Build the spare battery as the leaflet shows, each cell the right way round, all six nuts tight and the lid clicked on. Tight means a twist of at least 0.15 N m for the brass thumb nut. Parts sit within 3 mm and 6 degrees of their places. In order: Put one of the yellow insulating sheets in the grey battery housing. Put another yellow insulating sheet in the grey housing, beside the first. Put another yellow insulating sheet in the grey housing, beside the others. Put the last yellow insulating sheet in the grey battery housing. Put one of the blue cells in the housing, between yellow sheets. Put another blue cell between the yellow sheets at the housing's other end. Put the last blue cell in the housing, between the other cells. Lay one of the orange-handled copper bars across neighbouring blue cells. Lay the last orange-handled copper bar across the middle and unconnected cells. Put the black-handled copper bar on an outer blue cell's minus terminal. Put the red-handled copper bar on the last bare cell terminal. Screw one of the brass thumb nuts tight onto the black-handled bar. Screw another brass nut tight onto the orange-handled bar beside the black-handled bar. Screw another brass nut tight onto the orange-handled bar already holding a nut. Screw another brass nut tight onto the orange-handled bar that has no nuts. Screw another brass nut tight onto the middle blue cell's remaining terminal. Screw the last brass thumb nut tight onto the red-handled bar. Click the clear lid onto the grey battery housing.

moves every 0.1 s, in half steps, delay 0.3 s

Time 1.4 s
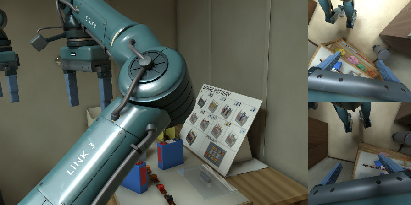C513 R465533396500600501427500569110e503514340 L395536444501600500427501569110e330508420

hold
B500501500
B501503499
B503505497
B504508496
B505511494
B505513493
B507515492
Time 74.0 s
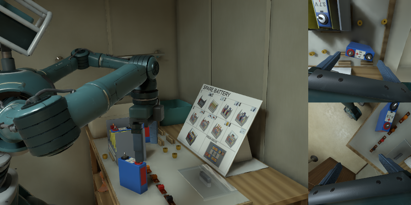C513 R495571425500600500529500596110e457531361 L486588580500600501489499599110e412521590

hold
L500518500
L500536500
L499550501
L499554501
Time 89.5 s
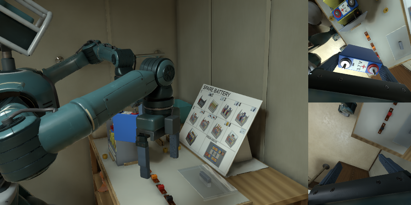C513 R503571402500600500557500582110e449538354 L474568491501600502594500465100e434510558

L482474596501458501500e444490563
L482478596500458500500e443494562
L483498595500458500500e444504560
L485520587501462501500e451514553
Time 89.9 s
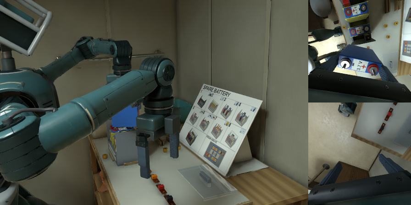C513 R503571402500600500557500582110e449538354 L470562512500600502600500497100e422507573

L486550563501472501500e467524541
L491568539500482500500e484530529
L496556518500490500500e498526516
L497534506e503514506
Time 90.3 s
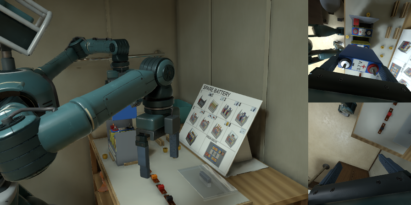C513 R503571402500600500557500582110e449538354 L466564532500600502596499527100e412510585

L500514500e503504500
L500504500e503500497
hold
L499496499
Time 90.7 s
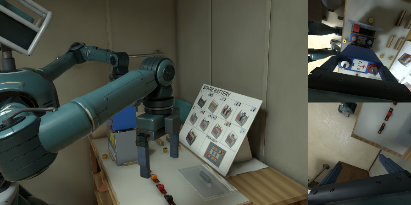C513 R503571402500600500557500582110e449538354 L465576536500600502595499533100e411514588

hold
hold
hold
L499502501492500497500
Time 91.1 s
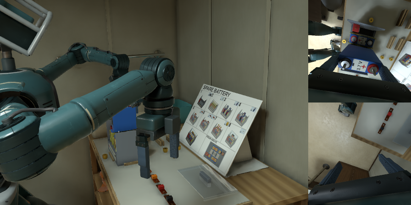C513 R503571402500600500557500582110e449538354 L465577536500600501595499532100e411514588

L497506506486500494500
L497506506489500497500
L499504501
L500502497
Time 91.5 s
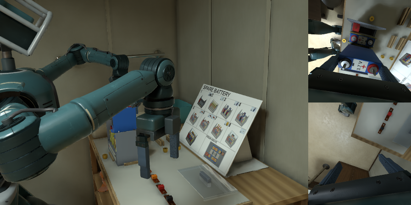C513 R503571402500600500557500582110e449538354 L465578536502600496595499532100e409517590

L500500500
L497500506
L496498507
L499498504
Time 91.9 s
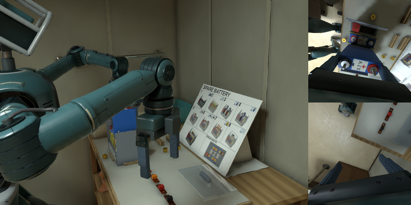C513 R503571402500600500557500582110e449538354 L465579536502600494595500532100e409518591

L500502500503500500500
L501504496508500503500
L502506493511500503500
L500502494508500503500
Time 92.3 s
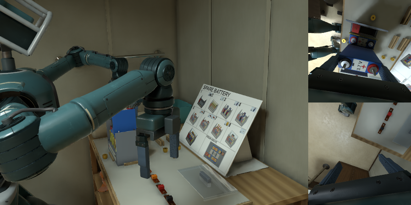C513 R503571402500600500557500582110e449538354 L465580537503600494594499533100e408519592

hold
L500494500
hold
L500496500
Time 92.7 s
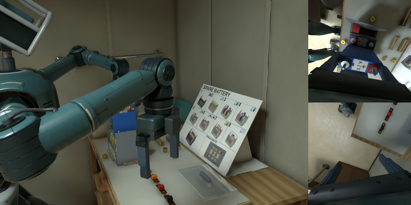C513 R503571402500600500557500582110e449538354 L465582536500600500594500533100e411518589

L500510497503500500500
L501524496504500501500
L500532497503502503500e514506492
L499532499500500503500
L500526500499500504500
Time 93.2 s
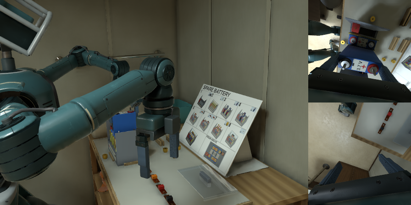C513 R503571402500600500557500582110e449538354 L465584536500600501594499533100e412518589

L500516500497500506500
L500508500499500504500
L500504500
L504500501
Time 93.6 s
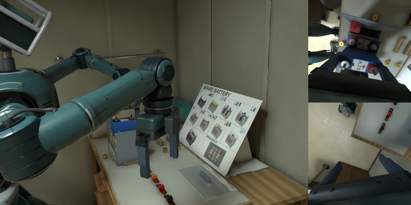C513 R503571402500600500557500582110e449538354 L465592536497600500595503532100e415521588

L507498502
L504500501501500499500
L500500500501500496500
L496502499502500493500
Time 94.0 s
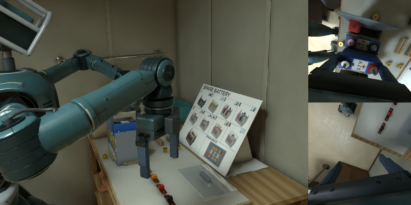C513 R503571402500600500557500582110e449538354 L466593536496600500594504532100e416522588

L494502497502500493500
hold
L497496500501500499500
hold
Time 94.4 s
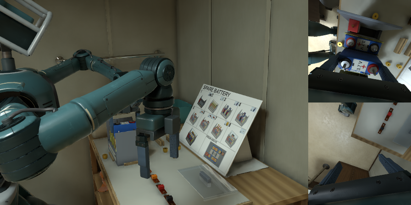C513 R503571402500600500557500582110e449538354 L466595536500600502595500532100e415522589

hold
L500504500
L500516500
L499524499
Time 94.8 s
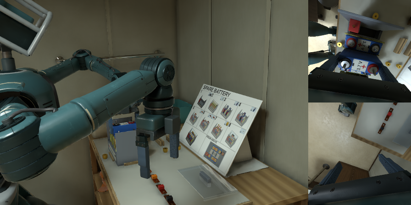C513 R503571402500600500557500582110e449538354 L465595536500600502595499533100e415522589

L499526499
L500524500e507506496
L500518500e506504497
L500508500e503506500
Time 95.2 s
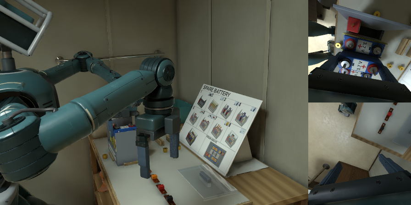C513 R503571402500600500557500582110e449538354 L465600536500600502595499532100e416525589

Le501500499
hold
hold
L497502500500500500514
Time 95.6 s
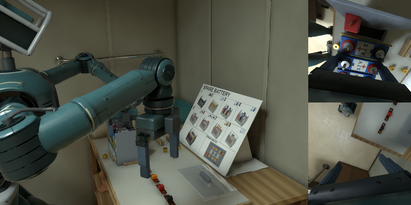C513 R503571402500600500557500582110e449538354 L466603536500600502595499532100e417526588

hold
hold
L500500500
hold
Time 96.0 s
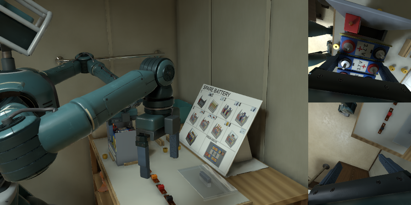C513 R503571402500600500557500582110e449538354 L465604536500600502595499532106e417526588

hold
L500482500
L501460499
L504432496
L509414489500500500460e492456489
L520418463500500500460
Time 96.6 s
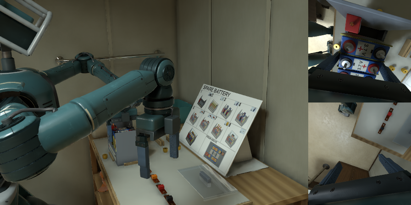C513 R503571402500600500557500582110e449538354 L465601536500600502595499532110e416524589

L532438435500500500460
L542466417500500500460
L548490409500500500460e566492424
L549500404500498500460e565496417
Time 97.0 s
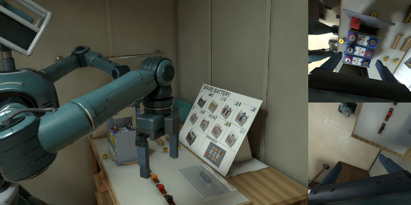C513 R503571402500600500557500582110e449538354 L468584530501600502595499533091e419516582

L549502404500498500461e559504414
L548506406e553510412
L548512406e548516409
L548524409499498499500e542526409
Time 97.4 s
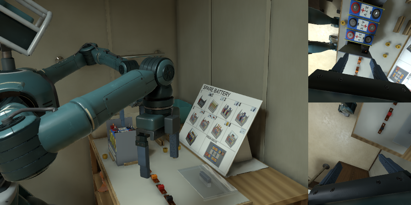C513 R503571402500600500557500582110e449538354 L479581510500600502594499533055e433515564

L545540414e536536411
L541560427e532546418
L532580441e525552431
L522594459
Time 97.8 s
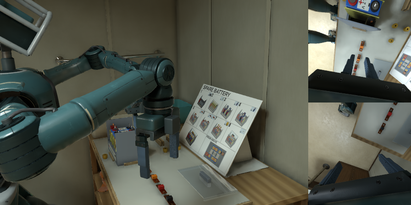C513 R503571402500600500557500582110e449538354 L488584491500600502594499534030e441519549

L514594475
L507574490
L503548497
L501524501
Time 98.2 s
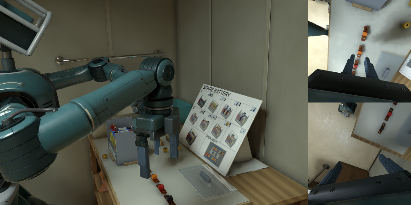C513 R503571402500600500557500582110e449538354 L495603477500600502594499534030e448534532

L500510500500498500500
hold
hold
L501500501
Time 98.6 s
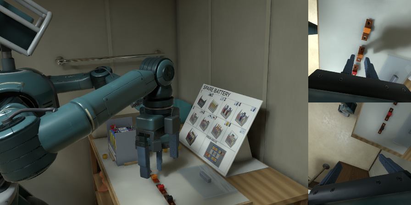C513 R503571402500600500557500582110e449538354 L496612476501600502594499534030e448538531

hold
hold
hold
L500510500
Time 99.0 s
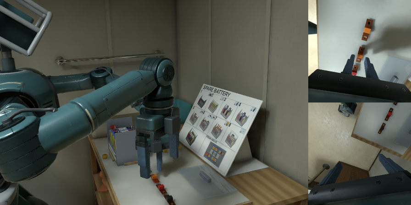C513 R503571402500600500557500582110e449538354 L496612476501600502594499535030e448538531

L500520500500502500500
L500526500
L501524501501502499500
L500514500
hold
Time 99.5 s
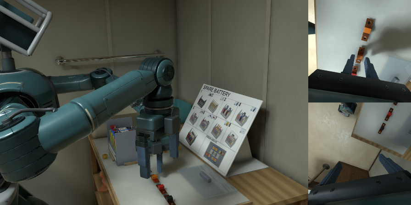C513 R503571402500600500557500582110e449538354 L496615476501600502594499534030e448540530

hold
L500500500500500500470
hold
hold
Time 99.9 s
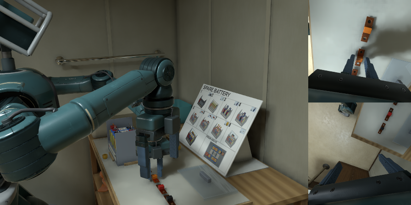C513 R503571402500600500557500582110e449538354 L496617476501600502594498533030e448541530

hold
hold
hold
hold
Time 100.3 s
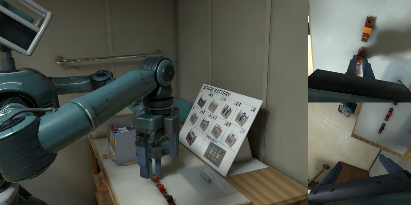C513 R503571402500600500557500582110e449538354 L496617476501600503594498533017e448541530

hold
L500484500e499486501
L500464500e497470503
L497438506
L493418513
L486408522
L478412532e482440545
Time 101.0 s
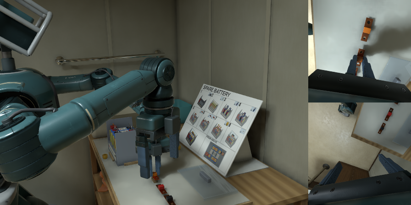C513 R503571402500600500557500582110e449538354 L496612476501600503594498533017e448536531

L468420545e477440556
L460430556499500501500e472448569
L452444566e466456577
L450456571e461464580
